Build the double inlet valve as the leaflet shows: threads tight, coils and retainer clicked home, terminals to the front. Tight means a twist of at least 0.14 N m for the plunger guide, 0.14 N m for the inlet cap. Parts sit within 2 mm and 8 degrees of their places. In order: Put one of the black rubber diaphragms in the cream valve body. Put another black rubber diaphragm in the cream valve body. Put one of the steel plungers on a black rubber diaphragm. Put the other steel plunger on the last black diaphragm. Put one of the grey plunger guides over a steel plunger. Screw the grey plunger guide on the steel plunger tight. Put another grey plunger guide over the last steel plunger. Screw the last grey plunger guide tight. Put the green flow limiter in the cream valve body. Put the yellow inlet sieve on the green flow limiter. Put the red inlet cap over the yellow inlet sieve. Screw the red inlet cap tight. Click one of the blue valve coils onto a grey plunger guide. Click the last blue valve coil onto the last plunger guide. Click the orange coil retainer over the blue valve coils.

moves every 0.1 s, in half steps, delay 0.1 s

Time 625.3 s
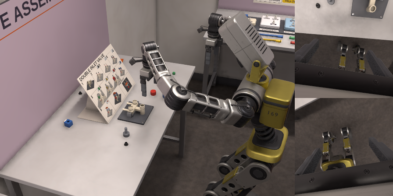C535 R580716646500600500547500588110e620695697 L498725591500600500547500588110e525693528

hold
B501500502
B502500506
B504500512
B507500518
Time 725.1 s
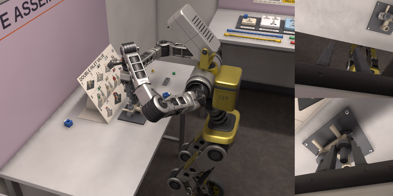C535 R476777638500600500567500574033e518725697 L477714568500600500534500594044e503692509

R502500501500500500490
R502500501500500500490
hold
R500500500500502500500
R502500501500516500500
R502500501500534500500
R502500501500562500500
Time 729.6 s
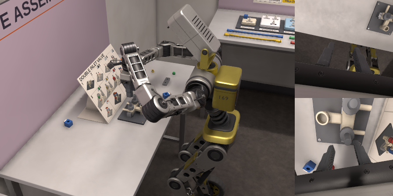C535 R480771644500600500400500504044e520728701 L477714568500600500534500594044e503692509

R560500591498532499500
R565500601500536500500
R566500604501536498500
R566500604501536498500
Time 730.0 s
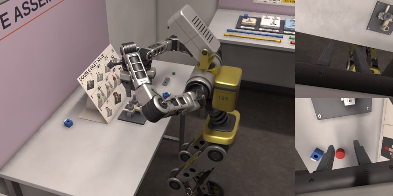C535 R495771668499600500405499532044e539728724 L477714568500600500534500594044e503692509

R566500604501536498500
R567500602501536498500
R567500602499538497500
R569500603500538500500
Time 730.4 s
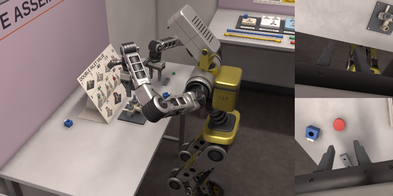C535 R509771691500600500418500557044e564728737 L477714568500600500534500594044e503692509

R569500603500536500500
R570502602501536498500
R570506602501536498500
R567518600500534500500
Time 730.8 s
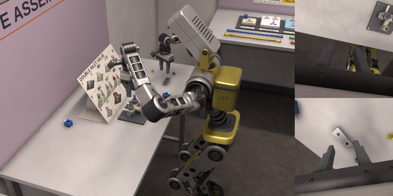C535 R523771710500600500434500575044e585726740 L477714568500600500534500594044e503692509

R560538596500532500500
R550552581501528498500
R538554562501522498500
R525544540501514498500
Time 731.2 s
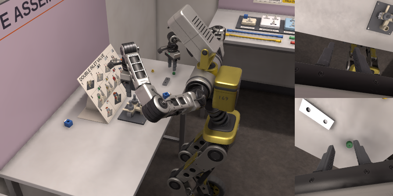C535 R535780729500600500453500588044e605722738 L477714568500600500534500594044e503692509

R514530520500508500500
R505516508
R501506503
hold
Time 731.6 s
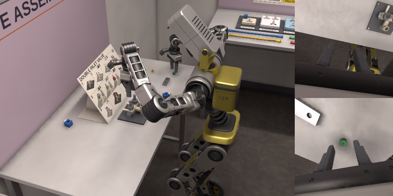C535 R537785734500600499458501591044e609722737 L477714568500600500534500594044e503692509

hold
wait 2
R501510498502506501489
R502518497502510501500
R502520497
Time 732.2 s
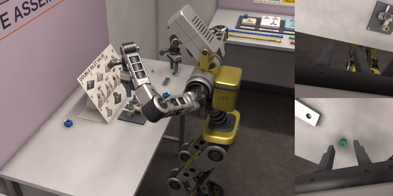C535 R537786734500600500459500591039e609722737 L477714568500600500534500594044e503692509

R500518500
hold
R500502500
hold
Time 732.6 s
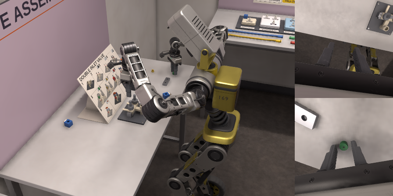C535 R538790733500600500462500592033e609722737 L477714568500600500534500594044e503692509

hold
R500500500500500500467
hold
hold
hold
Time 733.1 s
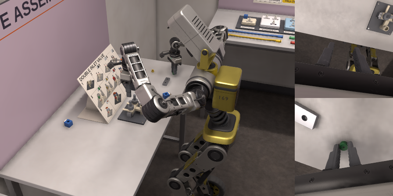C535 R538790733500600500462500592018e609722737 L477714568500600500534500594044e503692509

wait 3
R500498500
R500494500
R497486498
R489474496500498500500
R469450486500492500500
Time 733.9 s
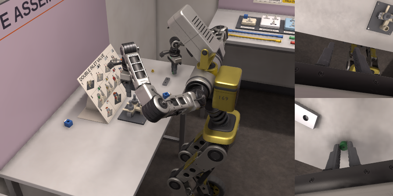C535 R537788733500600500461500592018e608722737 L477714568500600500534500594044e503692509

R445426475500488500500
R417414460501482498500
R397412446501476498500e376510517
R393426434500472500500
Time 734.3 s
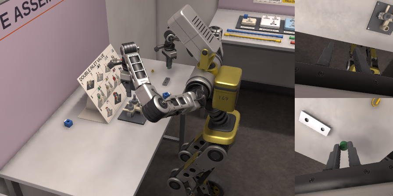C535 R523771726500600500451499587018e589725740 L477714568500600500534500594044e503692509

R395444426500470500500
R402470421500470500500
R409488418499470502500
R421498414499470502500e403486468
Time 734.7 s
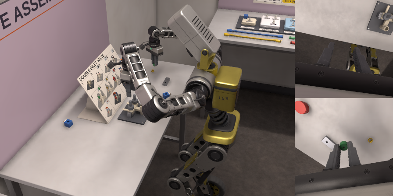C535 R503761712500600501435500576018e567725738 L477714568500600500534500594044e503692509

R431500408500470500500e411480461
R441500403502470501500
R451504399499472502500
R463504394499472502500e432482450 Le500504500
